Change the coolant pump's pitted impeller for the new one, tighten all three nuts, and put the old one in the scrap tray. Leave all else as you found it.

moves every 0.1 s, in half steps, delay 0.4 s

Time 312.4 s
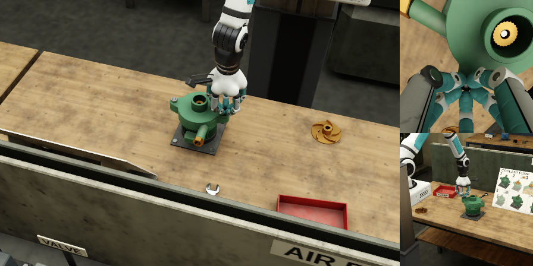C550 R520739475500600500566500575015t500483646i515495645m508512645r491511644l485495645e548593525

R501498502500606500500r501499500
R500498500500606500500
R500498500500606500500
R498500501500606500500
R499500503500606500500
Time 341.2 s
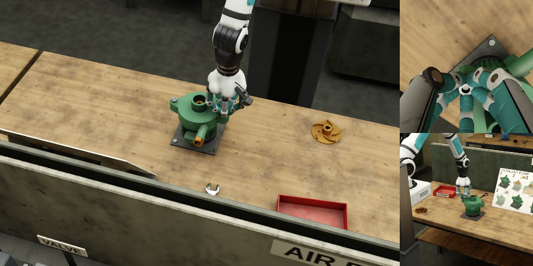C550 R520740475500600500405500532013t500486646i513496646m508511646r492512647l485494646e548593525

R496498502500394500500
R497498504500394500500
R498498501500394500500
R498498501500394500500
R498498501500394500500
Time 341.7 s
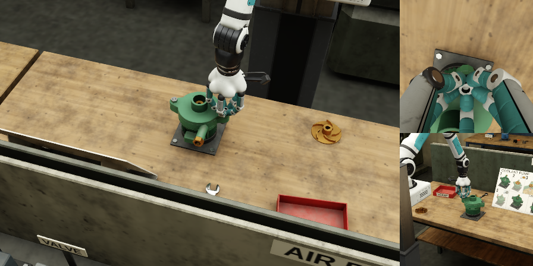C550 R520740475500600500422500437013t500486647i513496646m508511646r492512646l485495646e548593525

R496496502500394500500
R496496502498394501500
R498498501498394501500m493492495r505488494
R497496499500394500500
R497496499500394500500
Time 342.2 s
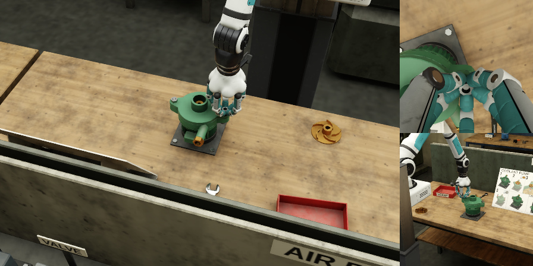C550 R520740475500600500510500401013t500486646i513496646m508511646r492512646l485495646e548593525

R498498501500394500500r505487493l512506493
R498498501498394501500
R500498500500394500500
R500498500500394500500
R500498500500394500500
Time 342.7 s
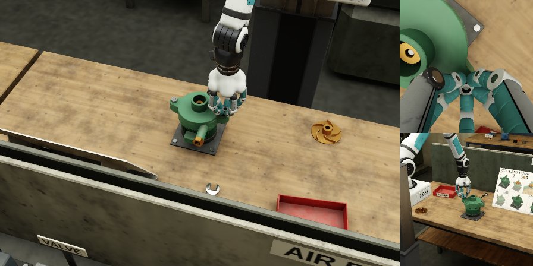C550 R520740475500600500589500454013t500486646i513496646m508511646r492513647l485495646e548593525

R501498502500394500500
R501498502500420500500
R501498502499464498500
hold
hold
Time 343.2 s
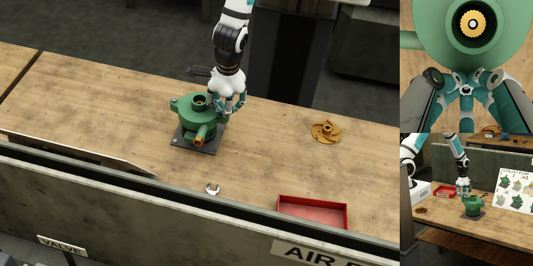C550 R520740475500600500587500550013t500486646i513496646m508511646r491513647l485495646e548593525

Rt500508496i491502495m494493495r505488493l511507493
R501498502498502501500t500504498i495501498m497496498r502494497l506503497
R501498502498504501500t500500499i500501500m499500500r500500501l500499500
R501498502500508500500t500499500i501500500m500501500r499500500
R501498502500518500500r499500500l499500500
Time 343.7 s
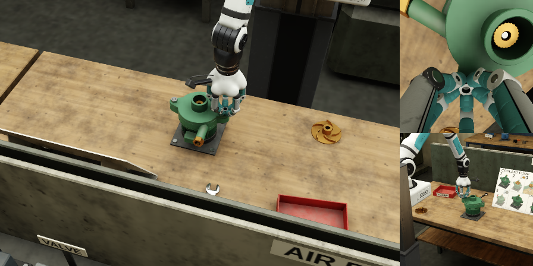C550 R520740475501600500564499577013t500486646i513496646m508511646r491513647l485495646e548593525

R501498502500552500500t500499500i501500499m500501499r499500499
R501498502500588500500i501499499m501501499r499501499l498500499
R499498503500604500500t500495500i506498500m503504500r497504499l495499500
R499500503500606500500t500494500i507498500m504505500
R499500503500606500500m503504500l497499500
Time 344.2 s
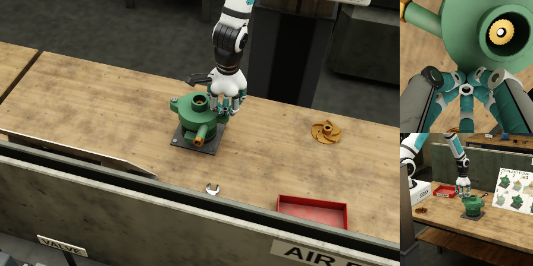C550 R520740475500600500573500569017t500484647i515496647m509513647r490514648l484494647e548593525

R499498503500606500500t500498500i502499500m501502500r499501500
R499498503500606500500
R501498502500606500500
R500498500500606500500
R500498500500606500500
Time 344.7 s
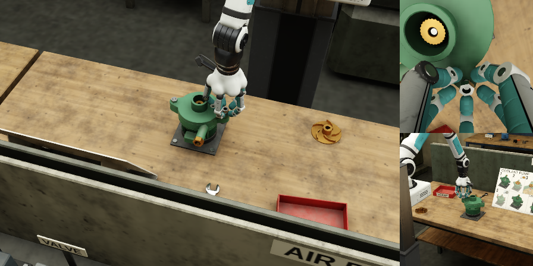C550 R520740475500600500598500479028t500478647i521493646m513518646r487518646l479493646e548593525

R499500503500606500500
R499500503500606500500
R499498503500606500500
R501498502500606500500
R501498502500606500500
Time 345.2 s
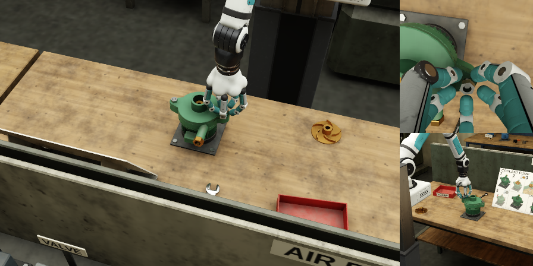C550 R520740475500600500536500407028t500478647i521493646m513518646r487518646l479493646e548593525

R501498502498606501500
R499498503498606501500
R499498503499606498500
R498498501499606498500
R500498500500606500500
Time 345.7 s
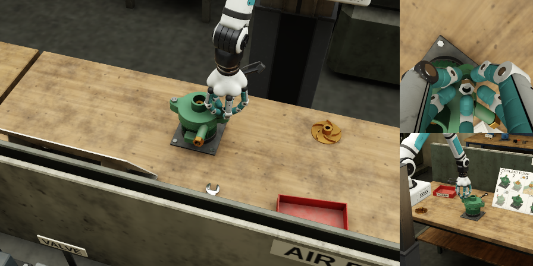C550 R520740475500600501441500419028t500478647i521493646m513518646r487518646l479493646e548593525

R501498502500606500500
R501498502500606500500
R499498503500606500500
R499498503500606500500
R499500503500606500500
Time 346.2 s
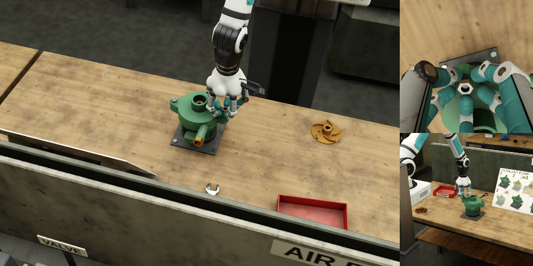C550 R520740475500600500400500506028t500478647i521493646m513518646r487518646l479493646e548593525

R501498502500606500500
R501498502500606500500
R499498503501606502500
R499500503501606502500
R501498502498578501500
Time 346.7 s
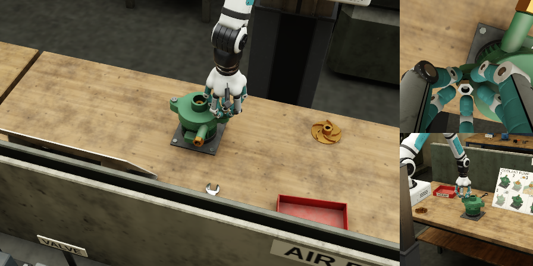C550 R520740475501600500451500587028t500478647i521493646m513518646r487518646l479493646e548593525

R501498502498536501500
hold
hold
Rt500501500
R499498503500498500500t500504500i497501500m498498500r502497500l503501500
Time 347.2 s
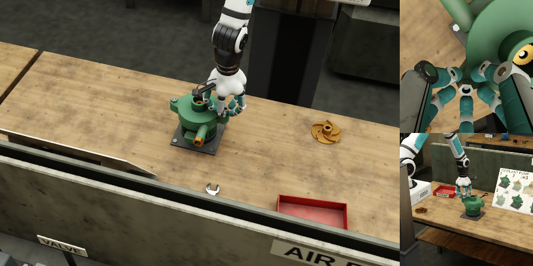C550 R520740475500600500532500595028t500478647i521493646m513518646r487518646l479493646e548593525

R501498502500496500500t500505500i496501500m498497500r503496500l504501500
R501498502500494500500t500505500i496501500m498497500
R501498502500494500500t500505500i496501500m498496500r503496500l504501500
R499498503500494500500t500505500i496502500m498496500r503496500l504501500
R500498504500486500500t500501500i496502500m497496500r503496500l504501500
R500500504500450500500t500500499i495502500m498498500r500500499l504502500
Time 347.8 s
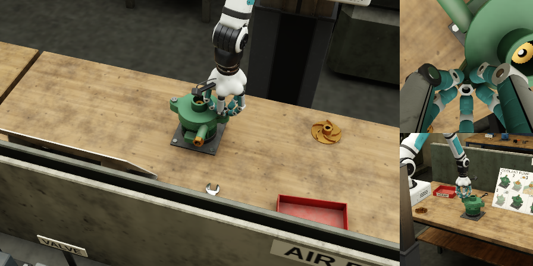C550 R520740475500600500532500595022t500482647i519494646m512516646r489515647l482494646e548593525

R501500502500414500500t500504498i498501499m498498499r502497498l502501499
R501500502500398500500t500508496i493502495m497495496r506494495l506502496
R499498503500394500500t500510495i489503492m494490493r509490493l510504493
R499498503500394500500t500510495i488503492m493489492r510489492l511504493
R499496503500394500500i489503494m494489493r509490493l510504494
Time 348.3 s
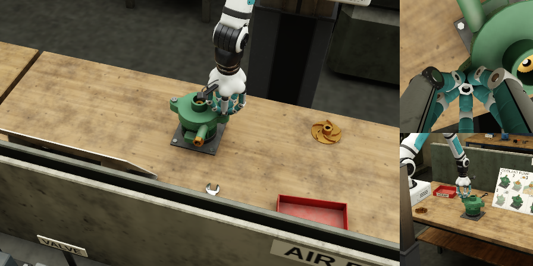C550 R520740475500600500504500600016t500484647i515495648m509513647r490513647l485495647e548593525

R499496503500394500500
R498496501500394500500
R498496501500394500500
R499496503500394500500
R499496503500394500500
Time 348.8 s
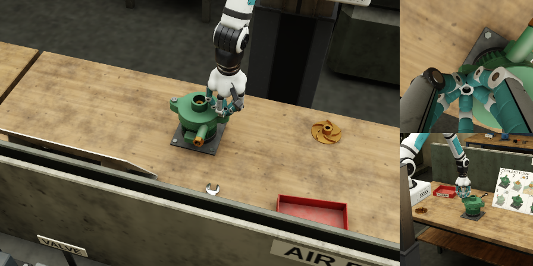C550 R520740475500600500419500558014t500486647i514495646m509513646r491511646l487495646e548593525

R498498501500394500500
R498498501500394500500i489505494r509491494
R498496501500394500500
R498498501500392500500
R498498501500392500500
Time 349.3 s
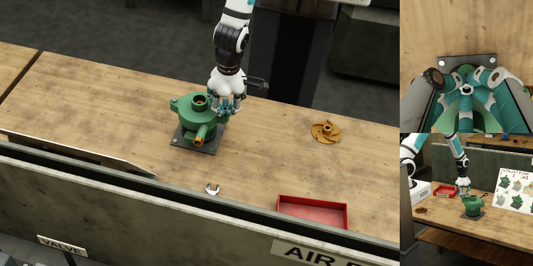C550 R520740475500600500407500464014t500486647i514495646m509512646r491511646l487495646e548593525

R498496501500394500500
R498498501500394500500
R500498500500394500500i489505493r510492493l509504495
R501496502500394500500
R501498502500394500500
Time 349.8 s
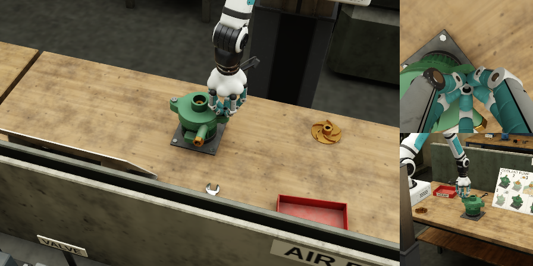C550 R520740475500600500481500402013t500486647i514495646m510512646r491511647l487495646e548593525

R501500502500394500500
R501500502500394500500
R501498502500394500500
R501498502498394501500
R499498503498394501500
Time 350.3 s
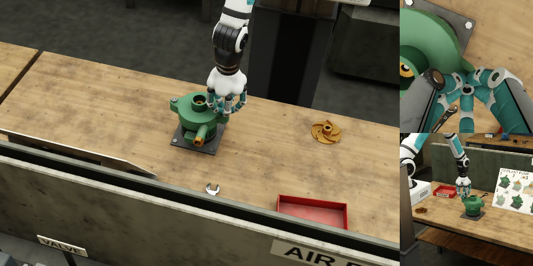C550 R520740475500600500572500430014t500487647i514495646m510513646r492512647l487496645e548593525

R500498504500396500500
R500496504500426500500
R499494503500468500500
R499488503t500508496i490506494m492490494r508491494l508501496
R499482503t500506497i492506495m493493495r506493495l505500497
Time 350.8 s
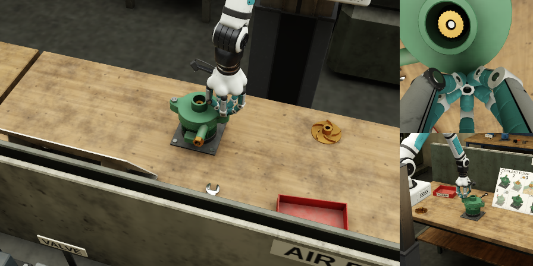C550 R520740475500600500598500522014t500487646i514495646m510513646r492512647l487496645e548593525

R501478502
R501476502i492505495m493491494
R499476503l505502497
R499478503
R499484503
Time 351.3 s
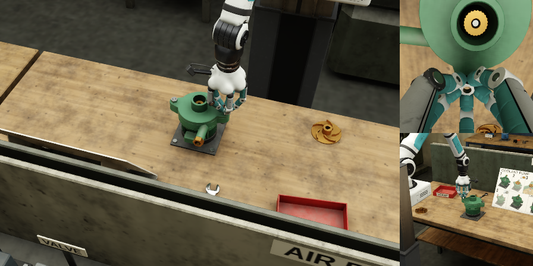C550 R520737475500600500590500545014t500487647i514496646m510513646r491512647l487495646e549591526

hold
hold
R507492496500516500500
R521484492500538500500
R545486482500560500500i491504495m494489493r509493494
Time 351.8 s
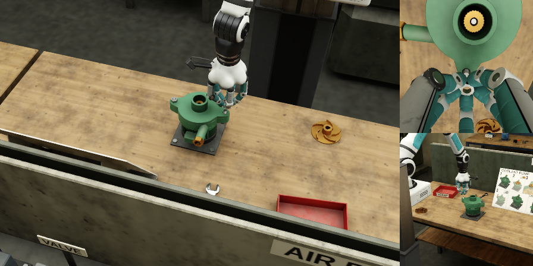C550 R520732475500600500590500544014t500487647i514496646m509513646r491512647l487496646e551588529

R566492471500576500500t500507496i490505493m493488492r510491493l507503496
R578496467500582500500t500508496i489505493m492487492r510490493l508503496
R578498467499584498500i489506493m492489493
R574502469499584498500
R571504467500586500500
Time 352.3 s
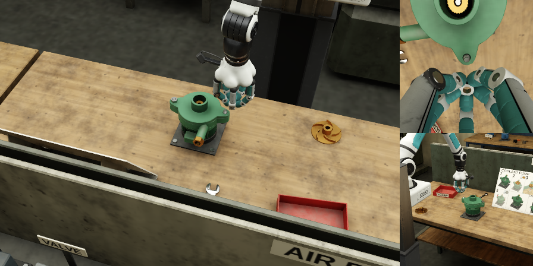C550 R526730472500600500599500512014t500487647i514496646m510513646r491512647l487496646e553587529

R566508467500588500500
R557518471499590498500
R549530477499592498500
R540540482497594499500
R531552486500596500500
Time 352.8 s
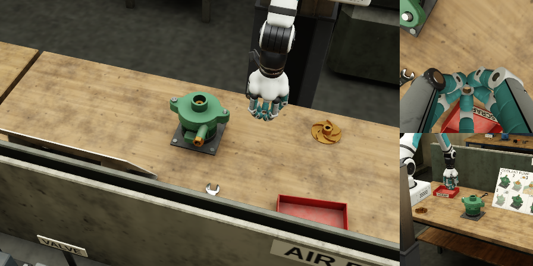C550 R547731462499600500578501438014t500487647i514496646m510513646r491512647l487496646e563588524

R519564493500596500500
R510576497497596499500
R503586501497596499500
R499588503499594498500
R496580502500584500500
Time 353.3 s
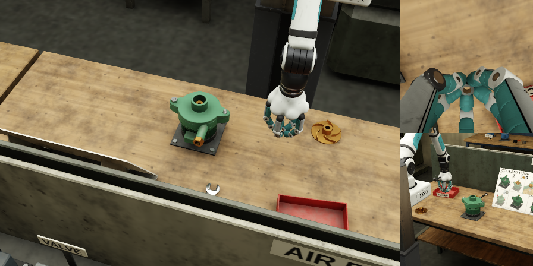C550 R558742456499600501502501400014t500487647i514496646m510513646r491512647l487496646e568595515

R496566502498566501500
R499550503498536501500
R501532502498514501500
Rt500504498i493505496m494491494r508493494l504501498
R499500503499500498500
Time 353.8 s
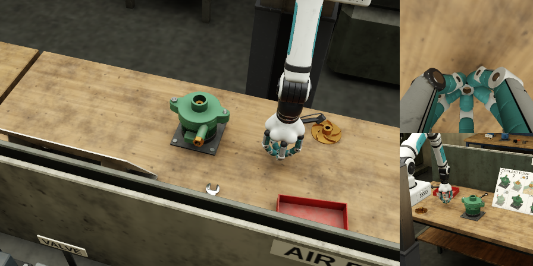C550 R559765456500600501427501431014t500487647i514496646m510513646r491512647l487496646e567611504

Rm493490494
Rt500505498i491505495m492489493r510492494l505502497
Rt500503498i495503497m495493495r506495496l503501498
Rt500501500i499501500m499499500r501499500l501500500
Rt500499500i501500500m500501500r500501500l499500500
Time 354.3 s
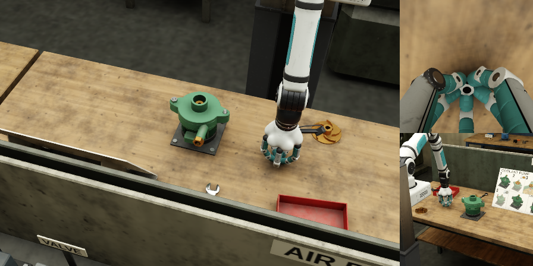C550 R559770455500600500420500440014t500487647i514496646m510513646r491512647l487495646e567617501

Rm500501500r499501500
Rt500499500i501500500m500501500r499501500l499500500
Rt500498500i501500500m501501500r499501500l499499500
Rt500495500i504499500m503503500r497504500l496499500
Rt500490500i507498500m505507500r495507500l493498500
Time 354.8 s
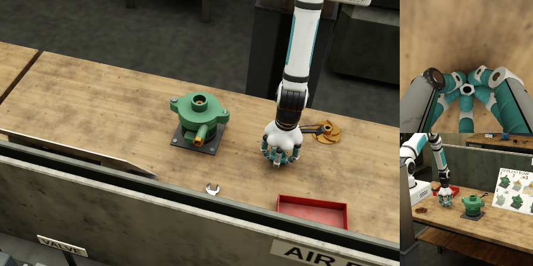C550 R559770455500600500420500440016t500486647i516495646m511514647r491513647l486495646e567617501

Rt500489500m505508500r495507500
Rt500491500i505498500m505507500r496506500
hold
R499498503t500500501i500499501m500500501r500500501
R499494503t500503501i499500501m498498501r501498501
R499488503t500504500m498497500
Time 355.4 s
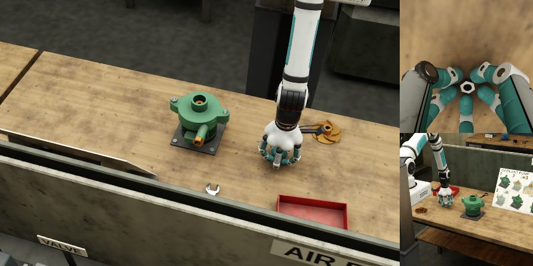C550 R559771455500600500420500440030t500477646i521494646m514519646r487518646l480494646e567617501

R499478503500504500500t500502499i497501499r502498499l502501500
R499464503500516500500t500501500i500500499m498498500r501499500l500500501
R499446503500530500500
R500424500500546500500i501500500
R499408503500560500500
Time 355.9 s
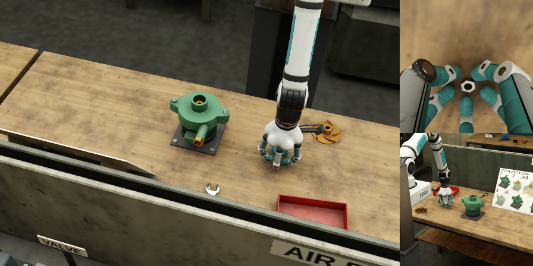C550 R559770456500600500420500440034t500476647i522493647m515521647r486519647l478493646e567616501

R495396503500568500500
R484396508500574500500
R465408515500582500500
R443426524502586499500
R421448529502586499500
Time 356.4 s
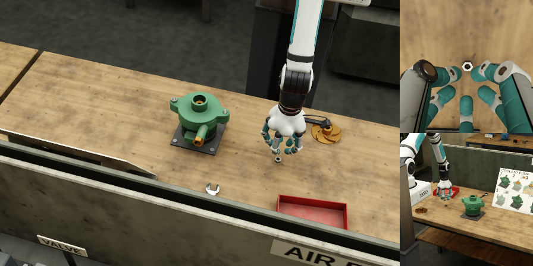C550 R559753456500600500405500470031t500477647i522493646m513519647r487519647l478493647e568603509

R405470534500580500500
R399488540500574500500
R400496542500570500500
R400500542501568502500
R402500541501568502500
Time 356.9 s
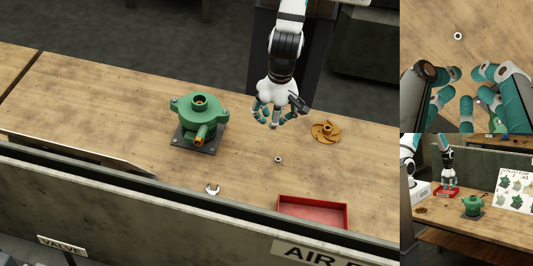C550 R548731460500600500410500544030t500477647i522493646m513519647r487519647l478493647e564589522

R404498540501568502500
R404498540501568502500
R401500539500568500500
R400500537500568500500
R403502538501568502500
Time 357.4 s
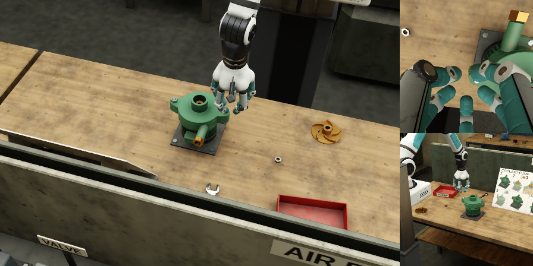C550 R521730471501600500458500591030t500477647i522493646m513519647r487519647l478493647e552589528

R410510534501568502500
R430526526501566502500
R454540519501554502500
R480540510501532502500
R496530506
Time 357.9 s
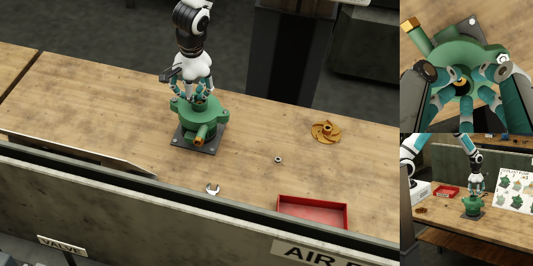C550 R494730481501600500521500598030t500477647i522493646m513519647r487519647l478493647e539592533

R502514504498502501500
hold
hold
hold
R504502503500498500500t500503500i498500501m499497500r502497500l504501500
